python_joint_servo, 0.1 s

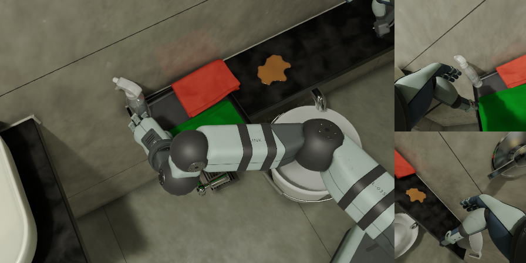R joints 143 -7 48 82 48 -22 1, 561 24 864, 0 0 -100, 100 0 0, 81, tips 13 -10 103, 18 89 104, 3 89 105, -11 90 102. L joints 84 4 -109 77 -82 63 51, 582 491 756, 36 -17 -92, -89 -36 -28, 73, tips 13 3 104, 17 -82 106, 3 -82 105, -11 -82 103. Torso joints 480. Camera 183 512 1629, 38 -10 -92, -44 -89 -9
right.servo_j([2.499, -0.123, 0.836, 1.424, 0.838, -0.379, 0.015])
right.gripper.move(0.081)
right.move_thumb(0.013, -0.010, 0.103)
right.move_index(0.018, 0.089, 0.104)
right.move_middle(0.003, 0.089, 0.105)
right.move_ring(-0.011, 0.090, 0.102)
left.servo_j([1.467, 0.071, -1.904, 1.342, -1.425, 1.098, 0.894])
left.gripper.move(0.073)
left.move_thumb(0.013, 0.003, 0.104)
left.move_index(0.017, -0.082, 0.106)
left.move_middle(0.003, -0.082, 0.105)
left.move_ring(-0.011, -0.082, 0.103)
torso.move(0.480)

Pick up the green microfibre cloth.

right.servo_j([2.500, -0.123, 0.836, 1.423, 0.838, -0.381, 0.014])
left.servo_j([1.496, 0.056, -1.847, 1.308, -1.470, 1.000, 0.698])
left.move_index(0.017, -0.082, 0.105)
left.move_middle(0.003, -0.081, 0.105)
